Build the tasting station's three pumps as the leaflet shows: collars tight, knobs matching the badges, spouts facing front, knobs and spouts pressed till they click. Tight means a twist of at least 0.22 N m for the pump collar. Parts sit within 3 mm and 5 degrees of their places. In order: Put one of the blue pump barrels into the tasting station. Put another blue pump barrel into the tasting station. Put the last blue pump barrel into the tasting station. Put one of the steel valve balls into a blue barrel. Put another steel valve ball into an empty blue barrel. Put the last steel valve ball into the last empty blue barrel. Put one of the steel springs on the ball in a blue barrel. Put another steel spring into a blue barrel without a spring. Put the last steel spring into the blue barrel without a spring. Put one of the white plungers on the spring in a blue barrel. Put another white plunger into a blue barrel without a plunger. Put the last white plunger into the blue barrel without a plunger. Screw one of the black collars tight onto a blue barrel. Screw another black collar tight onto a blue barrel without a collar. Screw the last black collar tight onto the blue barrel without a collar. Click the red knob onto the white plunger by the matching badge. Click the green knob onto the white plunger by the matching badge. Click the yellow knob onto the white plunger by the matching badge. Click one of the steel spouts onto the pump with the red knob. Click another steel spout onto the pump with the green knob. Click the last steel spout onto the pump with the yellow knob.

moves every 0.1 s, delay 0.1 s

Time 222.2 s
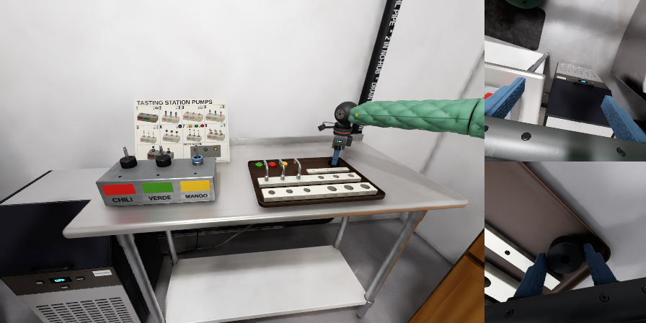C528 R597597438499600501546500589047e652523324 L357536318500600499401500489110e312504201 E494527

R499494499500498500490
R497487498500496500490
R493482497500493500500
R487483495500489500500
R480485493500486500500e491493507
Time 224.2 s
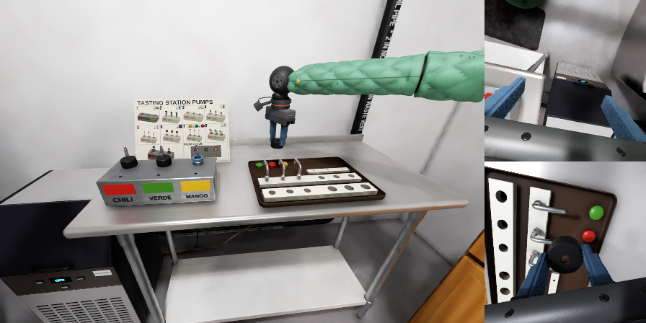C528 R525565415499600500447500585046e625503338 L358536318500600499401500489110e313504201 E494527

R450486484500481500500e464494518
R450486484500481501500e463494517
R450485485500482501500e462496517
R450485484500482500500e460496516
R450487483500481500500e458497516
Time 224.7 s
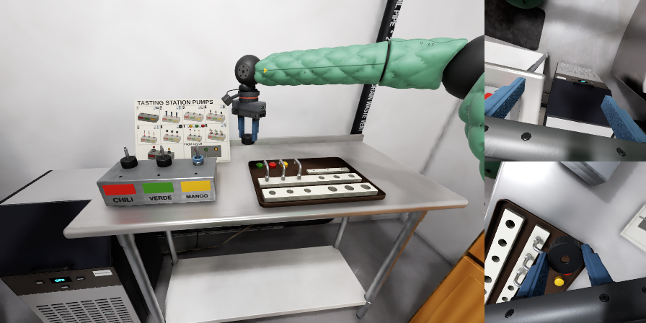C528 R495557406499600500418500558046e604498347 L358537318500600499401500489110e313504201 E494527

R452488484500482501500e459498514
R456489486500483501500
R460490487500484500500
R466493489500484500500
R470495489500484501500e470503509
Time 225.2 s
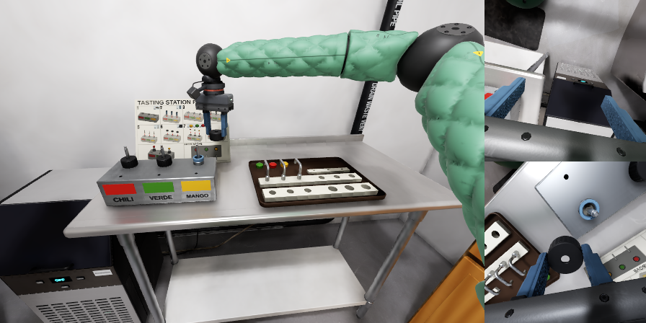C528 R470551399500600499404500527046e586496352 L358536318500600499401500489110e314503201 E494527

R476497491500485501500
R481498493500486500500
R486501494500487500500
R492503496500487501500
R496502497500490501500
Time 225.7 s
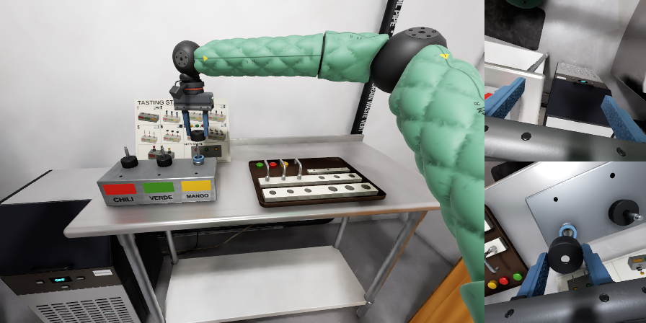C528 R459551395500600499400500502046e578497354 L358536318500600499401500489110e314503201 E494527

hold
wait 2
R501499499
hold
R502499499
R503499499
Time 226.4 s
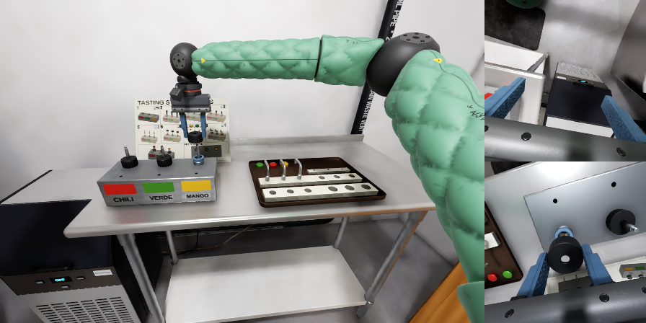C528 R457552395499600499400499494046e578499355 L358536318500600499401500489110e314503201 E494527

hold
hold
hold
R501506499
R501513499
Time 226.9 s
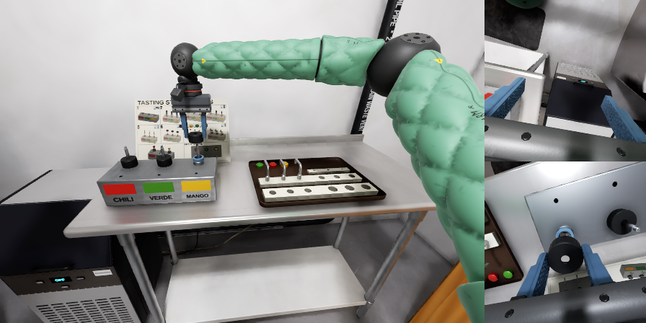C528 R458552395499600499400499494046e578499355 L358536318500600499401500489110e314503201 E494527

R502517499e494508505
R502516499501500500500
R501515498
R501515498
R501513499
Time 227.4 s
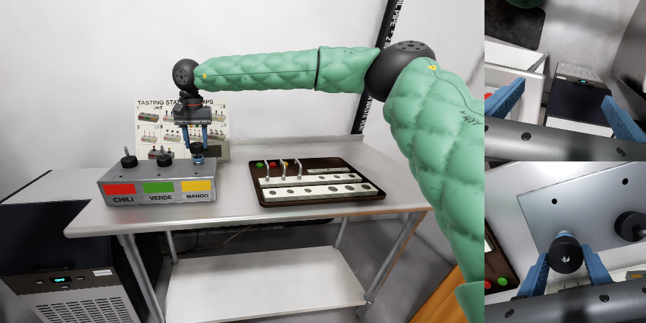C528 R458562395499600499400499493046e578502357 L358536318500600499401500489110e314503201 E494527

R501510500
R501508500
R501507499
hold
hold
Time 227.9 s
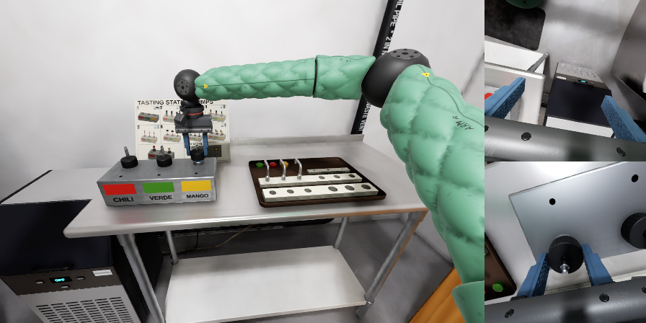C528 R458568395499600499400499494046e578505358 L358536318500600499401500489110e314503201 E494527

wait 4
R502498499
hold
hold
hold
R501503499
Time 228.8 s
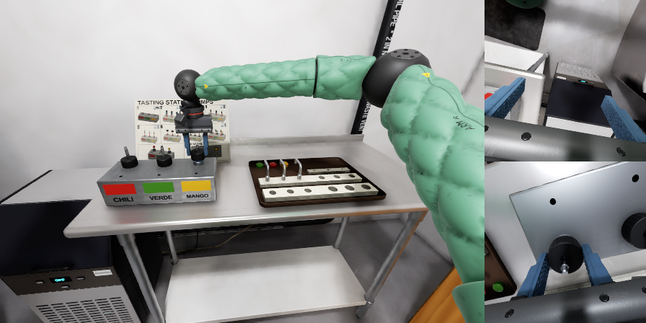C528 R458568395499600499400499493046e579505358 L358536318500600499401500489110e314503201 E494527

R501507499
R501507499
R501504499500503500500
R501502499500521500500e492494499
R501501499500541500500
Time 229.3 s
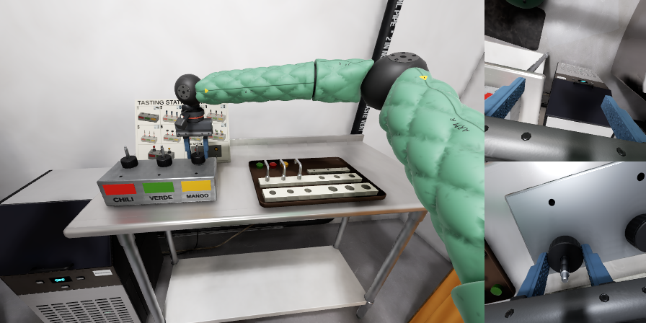C528 R458571395499600499400499495046e578507359 L358536318500600499401500489110e314503201 E494527

R501501499500550500500
R501501499500552500500e489486495
R501501499500551500500
R501501499500552500500e488485494
R501501499500551500500
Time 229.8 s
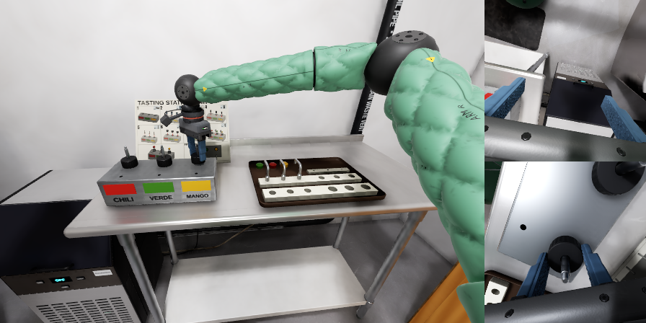C528 R457571395499600500441499581046e575495354 L358537318500600499401500489110e314503201 E494527

R501501499500552500500e486483493
R501501499500552500500
R501501499500552500500
R501501499500550500500e483483491
R502501499500551500500
